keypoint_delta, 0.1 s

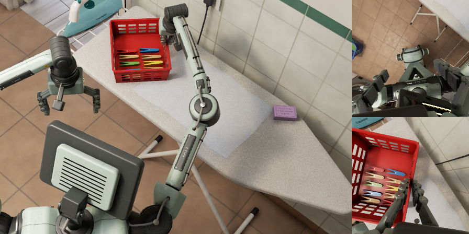R 66 1421 1239, -7 94 34, 99 4 10, 10. L -199 1179 763, 0 100 0, 99 0 10, 116. Camera 2397, 6 84 54, 100 -7 0

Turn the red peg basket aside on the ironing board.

R504500500477498498507503501 L500500500
